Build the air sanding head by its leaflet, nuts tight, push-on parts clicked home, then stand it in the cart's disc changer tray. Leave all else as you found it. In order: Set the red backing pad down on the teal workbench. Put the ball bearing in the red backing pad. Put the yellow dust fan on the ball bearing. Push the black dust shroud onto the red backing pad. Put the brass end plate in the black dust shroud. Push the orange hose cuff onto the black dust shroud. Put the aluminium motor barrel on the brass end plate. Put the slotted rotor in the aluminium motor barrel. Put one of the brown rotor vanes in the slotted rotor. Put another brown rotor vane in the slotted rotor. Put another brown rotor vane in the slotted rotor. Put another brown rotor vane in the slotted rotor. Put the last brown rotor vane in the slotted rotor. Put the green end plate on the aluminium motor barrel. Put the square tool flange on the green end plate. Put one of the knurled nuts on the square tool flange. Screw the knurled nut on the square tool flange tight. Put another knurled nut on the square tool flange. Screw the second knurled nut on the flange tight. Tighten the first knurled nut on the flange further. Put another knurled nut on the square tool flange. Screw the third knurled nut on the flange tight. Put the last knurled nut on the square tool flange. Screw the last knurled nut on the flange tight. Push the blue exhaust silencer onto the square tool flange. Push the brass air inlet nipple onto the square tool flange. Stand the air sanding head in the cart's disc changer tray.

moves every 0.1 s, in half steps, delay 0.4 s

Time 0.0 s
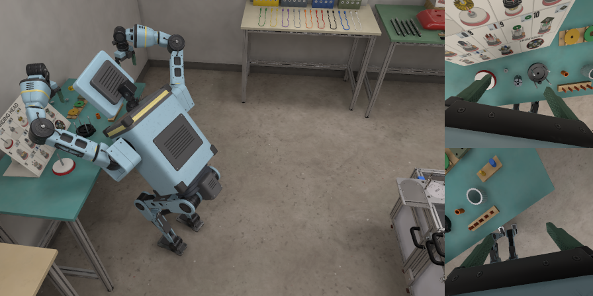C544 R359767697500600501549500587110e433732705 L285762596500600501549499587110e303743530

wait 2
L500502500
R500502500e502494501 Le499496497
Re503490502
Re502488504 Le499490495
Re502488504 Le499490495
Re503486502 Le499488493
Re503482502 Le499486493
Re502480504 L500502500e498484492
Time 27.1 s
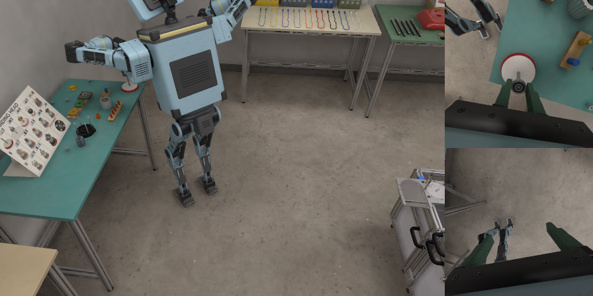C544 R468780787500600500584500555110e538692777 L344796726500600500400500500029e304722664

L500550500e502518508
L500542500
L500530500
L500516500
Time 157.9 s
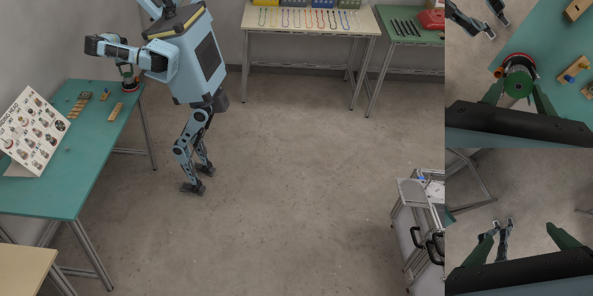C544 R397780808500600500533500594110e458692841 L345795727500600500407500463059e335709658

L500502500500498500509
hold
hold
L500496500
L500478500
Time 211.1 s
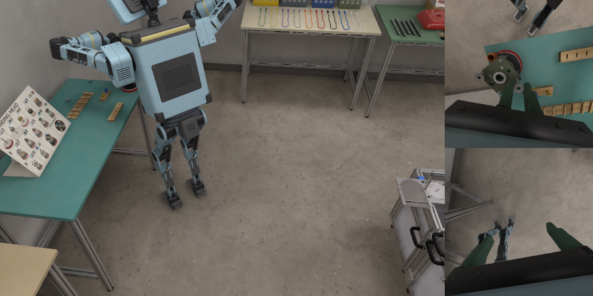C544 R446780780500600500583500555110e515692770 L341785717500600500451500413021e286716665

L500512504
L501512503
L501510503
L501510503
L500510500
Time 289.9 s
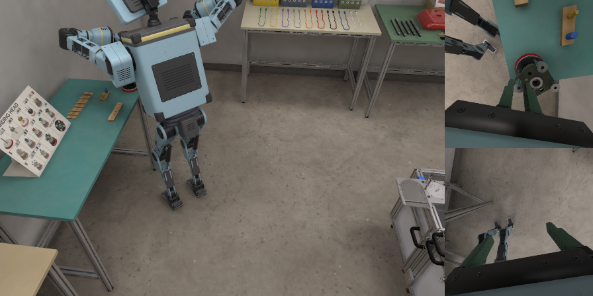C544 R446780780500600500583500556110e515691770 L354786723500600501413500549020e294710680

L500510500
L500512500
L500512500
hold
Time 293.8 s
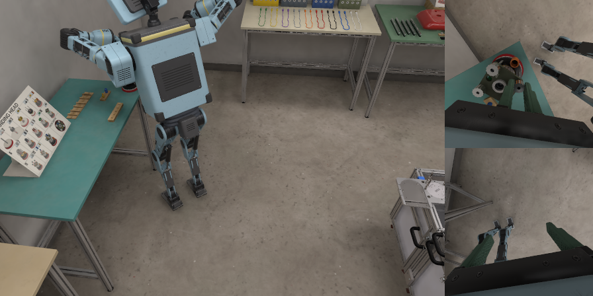C544 R446780780500600500583500556110e515691770 L354790723500600500568500426020e294711682

L500500500
L500500500500492500500
L500500500500452500500
L500498500500412500500e500498500
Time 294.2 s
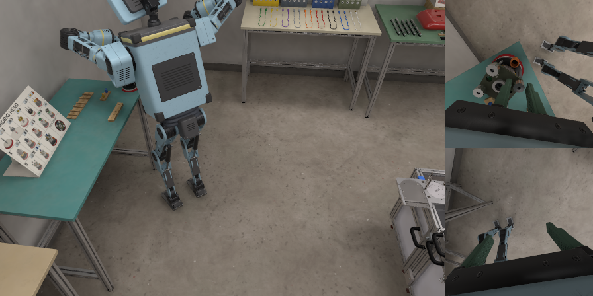C544 R446780780500600500583500556110e515691770 L354790723500600500567500426029e294711682

L500498500500392500500
L500500500500390500500
L500502500500390500500e500502500
L499500502500390500500
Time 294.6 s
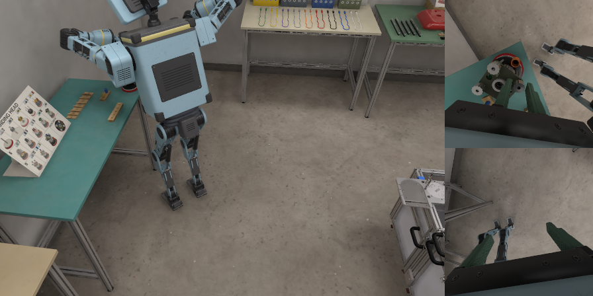C544 R446780780500600500583500556110e515691770 L354790723500600500583500444029e294711682

L500498500500390500500
L500500500500388500500e500500500
L500500500500388500500
L500500500500390500500
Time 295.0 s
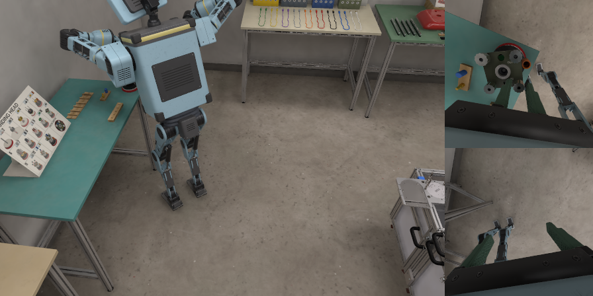C544 R446780780500600500583500556110e515691770 L354790723500600500597500523029e294711682

L500500500500390500500e500502500
L500500500500388500500
L500500500500388500500
L500500500500388500500e500500500
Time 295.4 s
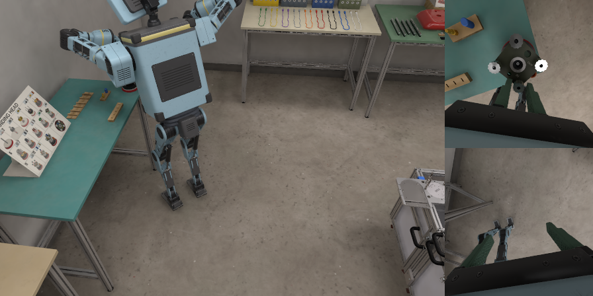C544 R446780780500600500583500556110e515691770 L354790723500600500549500587029e294712682

L500500500502390501500
L500500500502388501500
L500500500500388500500e500502500
L500500500500390500500
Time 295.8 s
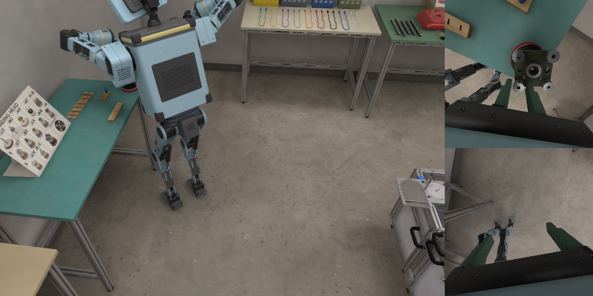C544 R446780780500600500583500556110e515691770 L354790723500600500469500595029e294712681

L500500500500388500500
L500502500500388500500e500502500
L500500500500388500500
L500498500500390500500
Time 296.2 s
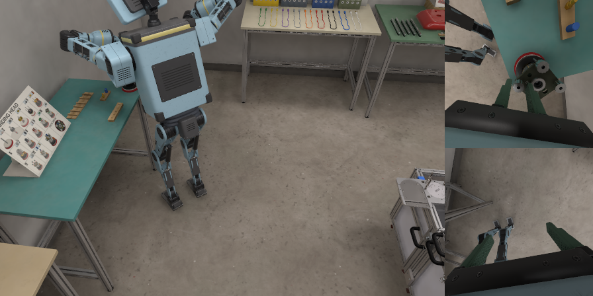C544 R446780780500600500583500556110e515691770 L354790723500600500409500541029e294713681

L500500500500388500500e500504500
L500500500500388500500
L500500500500388500500
L500500500500390500500e500502500
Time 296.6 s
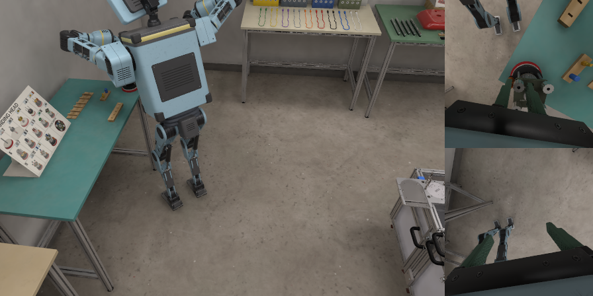C544 R446780780500600500583500556110e515691770 L354790723500600500408500461029e294714681

L500500500500390500500
L500500500500396500500
L500502500500434500500e501500503
L500500500
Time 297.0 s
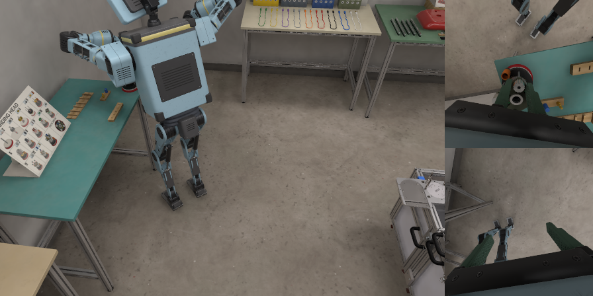C544 R446780780500600500583500556110e515691770 L354790723500600500467500406029e293715681

hold
L500498500500500500471
hold
hold
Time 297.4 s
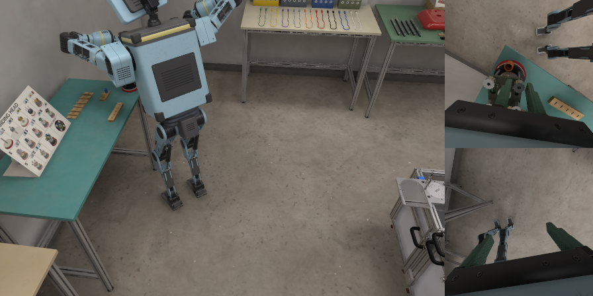C544 R446780780500600500583500555110e515692770 L354790723500600501526501403029e293715681

hold
L500500500500508500500
L500500500500546500500
L500500500500588500500
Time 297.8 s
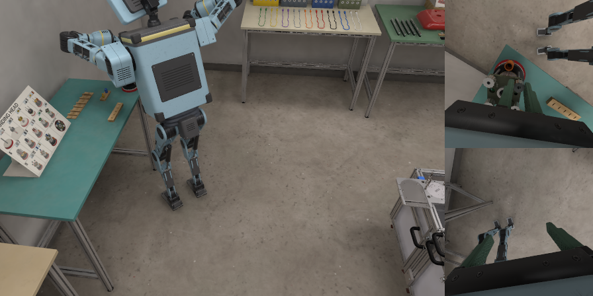C544 R446780780500600500583500556110e515691770 L354790723500600500526500404021e293715681

L500500500500608500500e502496501
L500500500500610500500
L500502500500610500500
L500500500500612500500e502494501
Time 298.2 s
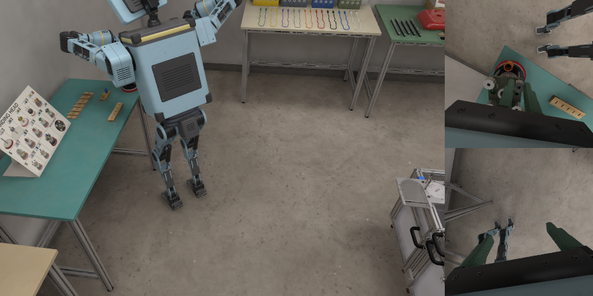C544 R446780780500600500583500555110e515691770 L354790723500600500503500400021e293715681

L500500500500610500500
L500500500500610500500
L500500500500610500500e502496501
L500500500500612500500
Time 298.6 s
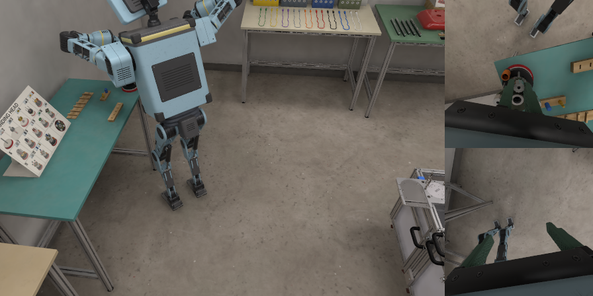C544 R446780780500600500583500556110e515691770 L354790723500600500429500430021e293714681

L500502500500612500500
L500502500500612500500e500494500
L500500500500612500500
L500500500500612500500
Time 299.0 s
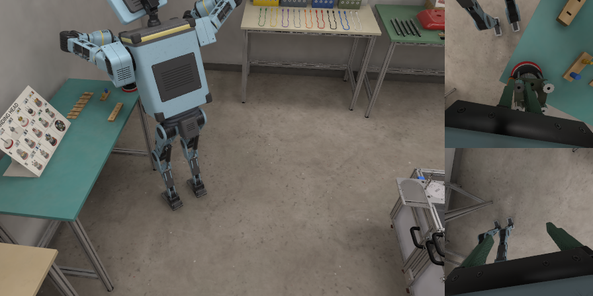C544 R446780780500600500583500556110e515691770 L354790723500600500400500504021e294713681

L500500500500610500500e500496500
L500502500500612500500
L500502500500612500500
L500502500500612500500e502496504
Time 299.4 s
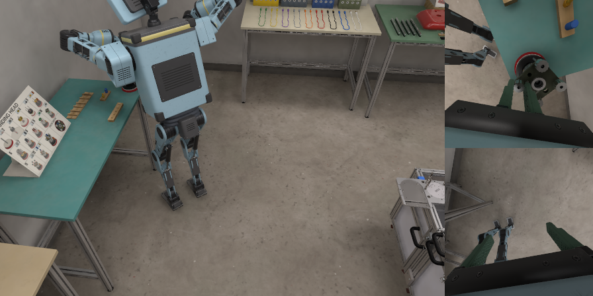C544 R446780780500600500583500556110e515691770 L354790723500600500436500577021e294713681

L500502500500612500500
L500500500500612500500
L499500502500610500500e502496501
L500502500500612500500
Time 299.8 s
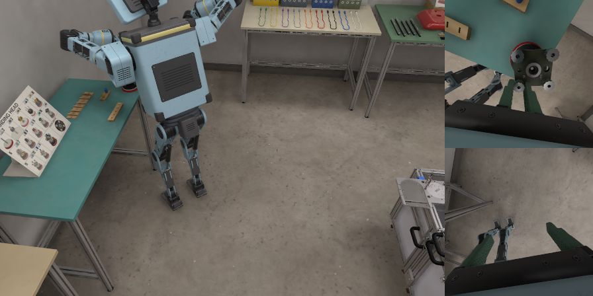C544 R446780780500600500583500556110e515691770 L354790723500600500513500599021e294712682

L500502500500610500500
L499502502500610500500e502496501
L500502500500612500500
L500502500500612500500
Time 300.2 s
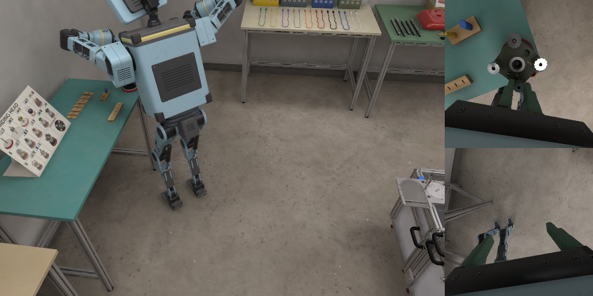C544 R446780780500600500583500556110e515691770 L354790723500600500582500557021e294711682

L500502500500612500500
L500502500500604500500e502496501
L500500500500566500500
hold
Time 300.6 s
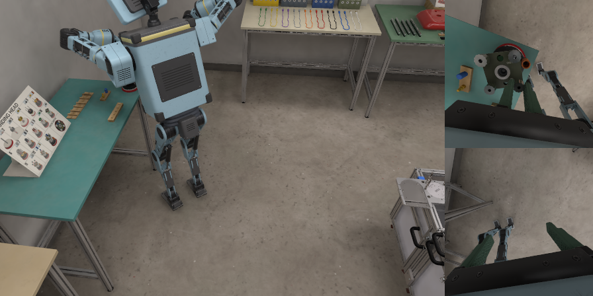C544 R446780780500600500583500556110e515691770 L354790723500600500598500479021e294711682

hold
hold
L500500500500500500510
L500500500500500500509
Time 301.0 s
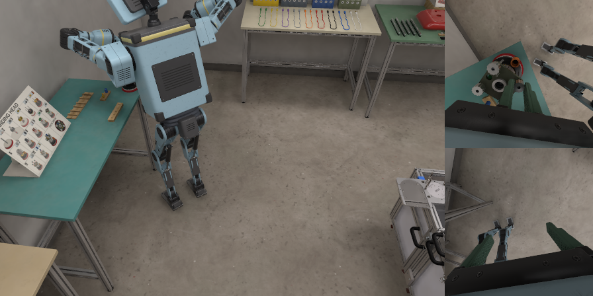C544 R446780780500600500583500556110e515691770 L354790723500600500568500427020e295710682

hold
hold
L500502500500476500500
L500502500500432500500
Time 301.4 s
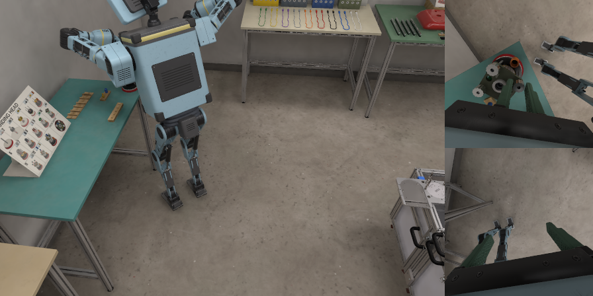C544 R446780780500600500583500556110e515691770 L354790723500600500568500427030e294710682

L499500502500400500500e500500500
L499498502500390500500
L500498500500390500500
L501502498500388500500e498502499
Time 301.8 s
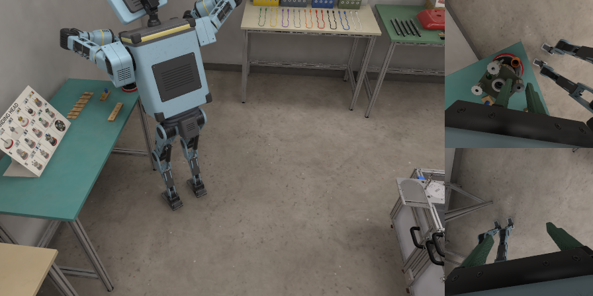C544 R446780780500600500583500556110e515691770 L354790723500600500583500444029e294711682

L500500500500388500500
L500500500500390500500
L500500500500390500500e500500500
L500500500500388500500
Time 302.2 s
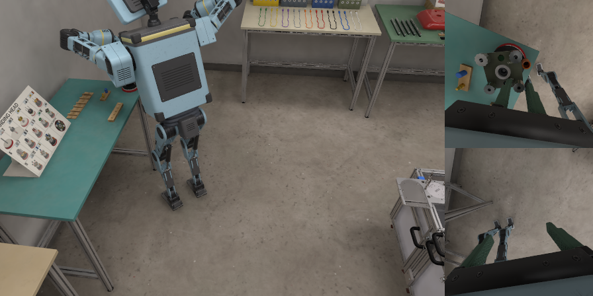C544 R446780780500600500583500556110e515691770 L354790723500600500597500523029e294711682

L500500500500388500500
L500500500500388500500e500502500
L500500500500390500500
L500500500500390500500
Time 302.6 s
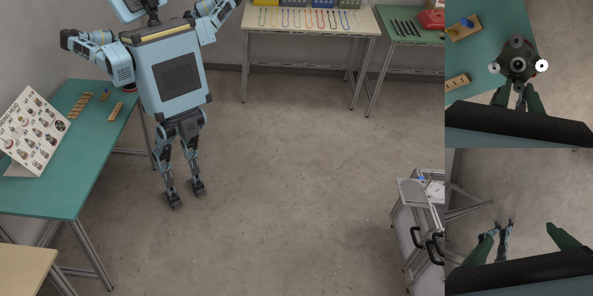C544 R446780780500600500583500556110e515691770 L354790723500600500549500587029e294712682

L500500500500390500500e500502500
L500500500500388500500
L500500500500388500500
L500500500500390500500e500500500
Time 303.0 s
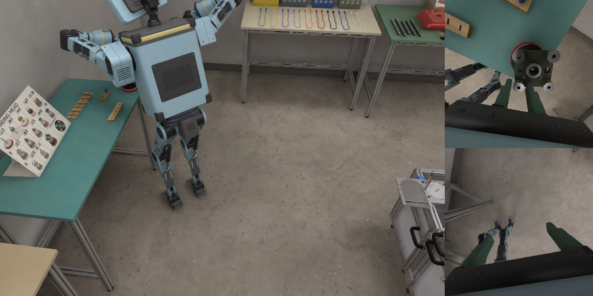C544 R446780780500600500583500556110e515691770 L354790723500600500469500595029e294713681

L500500500502390501500
L500500500502390501500
L500500500500388500500e500502500
L500500500500390500500
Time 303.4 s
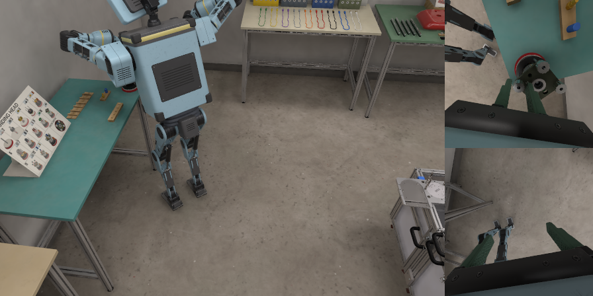C544 R446780780500600500583500556110e515691770 L354790723500600500409500541029e294713681

L500500500500390500500
L500500500500390500500e498502499
L500500500500388500500
L500500500500388500500
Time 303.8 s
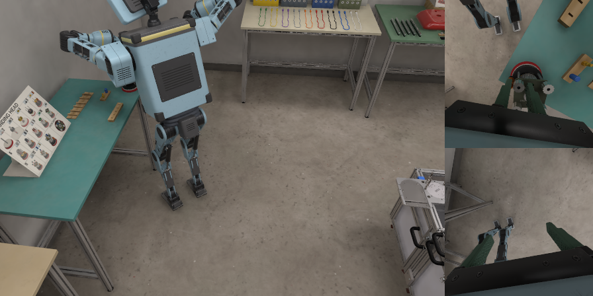C544 R446780780500600500583500556110e515691770 L354790723500600501408500461029e294714681

L500500500500388500500e498502499
L500500500500388500500
L500500500500414500500
L500502500500456500500
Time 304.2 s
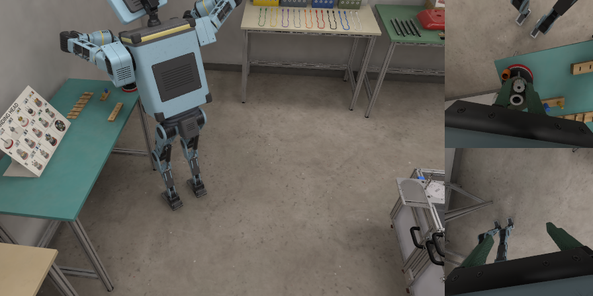C544 R446780780500600500583500556110e515691770 L354790723500600501466500406029e293715681

hold
hold
L500500500500502500471
hold
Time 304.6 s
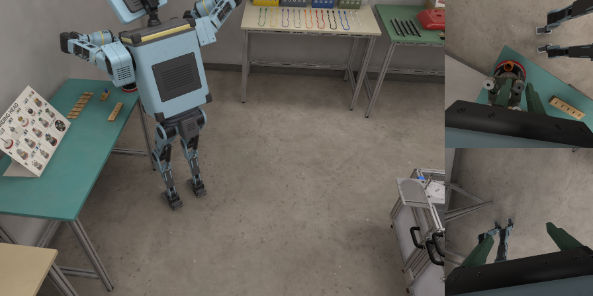C544 R446780780500600500583500556110e515691770 L354790723500600500526501403029e293716681

hold
hold
L500500500500524500500e500492500
L500500500500568500500
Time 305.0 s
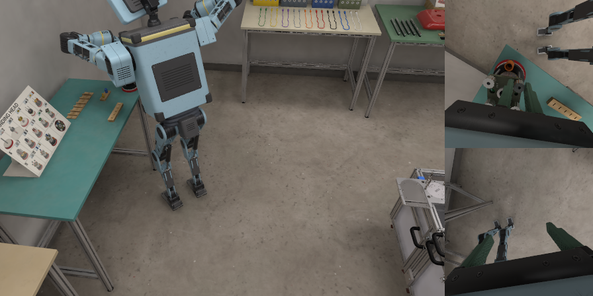C544 R446780780500600500583500556110e515691770 L354790723500600500526501403021e293716681

L500500500500600500500
L500500500500610500500e502494501
L500500500500596500500
L500500500500566500500
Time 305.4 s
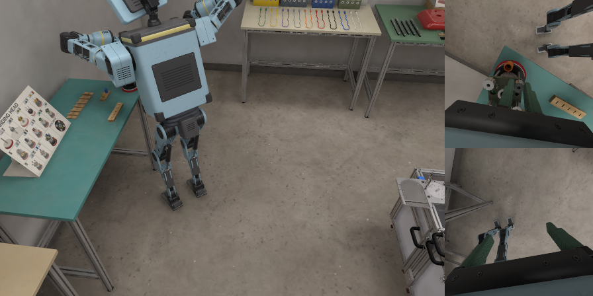C544 R446780780500600500583500556110e515691770 L354790723500600500503501400021e293715681

L500500500500544500500
L500500500500538500500
L500500500500536500500
L500500500500536500500
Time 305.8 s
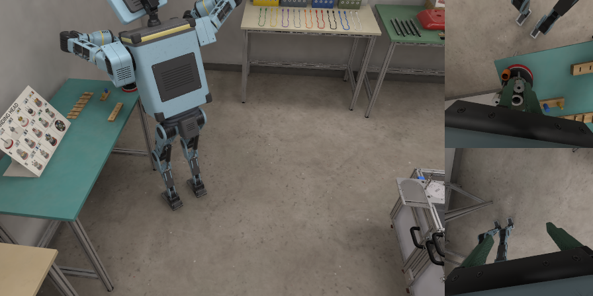C544 R446780780500600500583500556110e515691770 L354790723500600501440501420021e294714681

L500500500500552500500
L500500500500582500500e504492505
L500500500499602502500
L500500500499610502500
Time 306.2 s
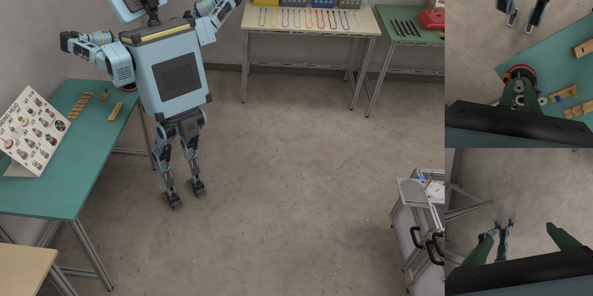C544 R446780780500600500583500556110e515691770 L354790723500600501420500440021e293714681

L500500500500596500500
L500500500500566500500e502494501
L500500500500544500500
L500500500500538500500
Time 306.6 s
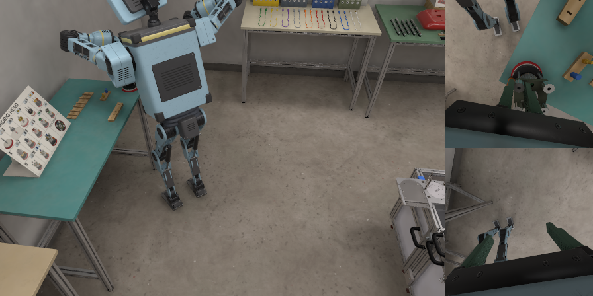C544 R446780780500600500583500555110e515691770 L354790723500600500400500505021e294714682

L500500500500536500500
L500500500500536500500
L500500500500552500500
L500500500500582500500e502494501
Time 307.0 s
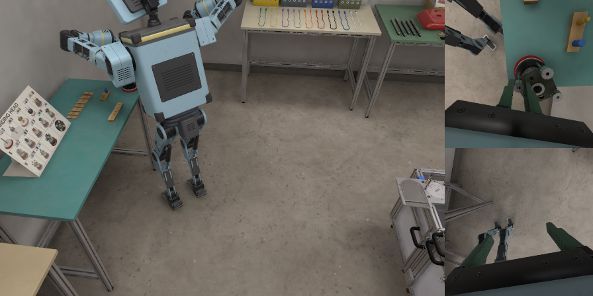C544 R446780780500600500583500556110e515691770 L354790723500600500410500544021e294713682

L500500500500604500500
L500500500500610500500
L500500500500610500500e502496501
L500500500500612500500
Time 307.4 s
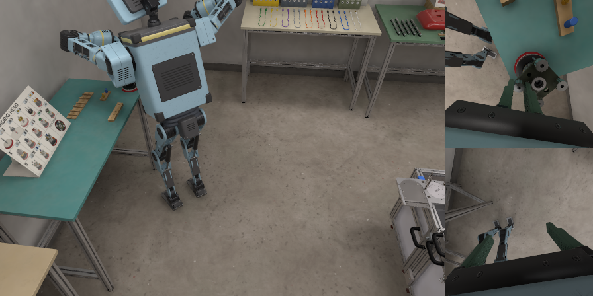C544 R446780780500600500583500556110e515691770 L354790723500600501436500577021e294713682

L500500500500612500500
L500500500500612500500e502496501
L500500500500610500500
L499500502500610500500
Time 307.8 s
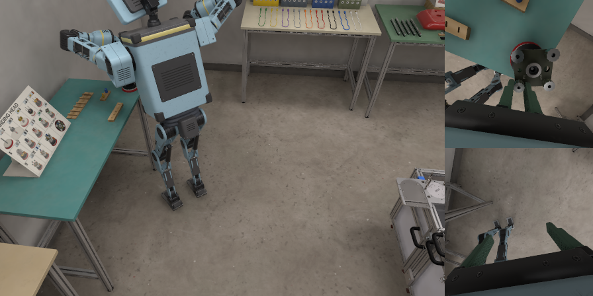C544 R446780780500600500583500556110e515691770 L354790723500600500514500599021e294712682

L499500502500612500500e502496501
L500500500500612500500
L500500500500612500500
L500500500500612500500e502496501
